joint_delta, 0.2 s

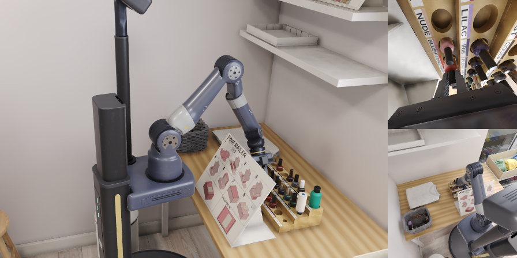R joints 4 50 98 -52 42 128, 472 -147 95, 0 -53 -85, 100 0 0, 17. Torso joints 534. Base. Camera -482 -1271 1034, 42 80 -44, 89 -45 4

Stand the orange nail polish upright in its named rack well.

R501508499493495508495 B500500500
